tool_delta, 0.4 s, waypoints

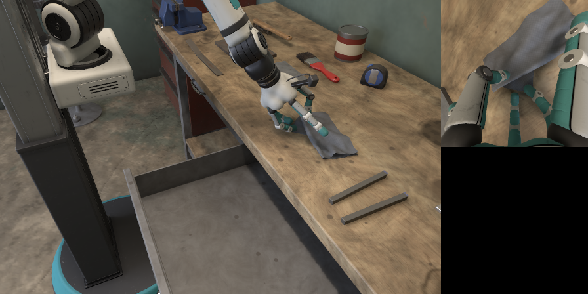R 192 524 752, 55 83 8, -82 56 -14, 37, tips 0 -27 147, 113 -37 129, 16 21 146, -15 22 146, -112 -37 130. Camera 702, -2 63 77, 100 3 0

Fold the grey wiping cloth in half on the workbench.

R498491495497492500516t500497499i500500500m503514501r493509502l500500500
